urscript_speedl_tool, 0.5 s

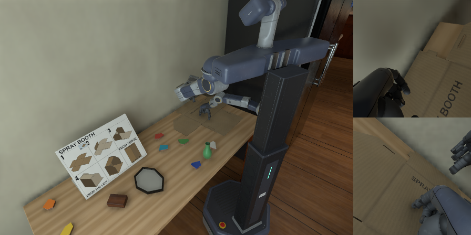R 158 929 1260, -1 100 0, -73 0 68, 49, tips 15 3 125, 15 91 128, 6 44 73, -10 40 66, -21 39 59. L 72 876 1401, 8 97 -21, 32 -22 -92, 24, tips 16 -20 106, 16 -74 108, 6 -44 74, -10 -40 66, -21 -39 60. Base. Camera 946, -4 59 81, 100 7 0

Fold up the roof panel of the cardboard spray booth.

speedl(in_tool([0.000, 0.000, 0.010, 0.00, 0.00, 0.00]), a=5) # right
rq_move(224) # right
set_thumb([0.001, 0.011, -0.001]) # right
set_index([0.003, -0.020, 0.000]) # right
set_middle([0.000, 0.000, -0.008]) # right
set_ring([0.000, 0.000, -0.007]) # right
set_little([0.002, 0.000, -0.005]) # right
speedl(in_tool([0.000, 0.000, 0.000, 0.00, 0.00, 0.00]), a=5) # left
rq_move(191) # left
set_thumb([0.000, 0.000, 0.000]) # left
set_index([0.000, 0.000, 0.000]) # left
set_middle([0.000, 0.000, 0.000]) # left
set_ring([0.000, 0.000, 0.000]) # left
set_little([0.000, 0.000, 0.000]) # left
set_base([0.000, 0.000, 0.000])
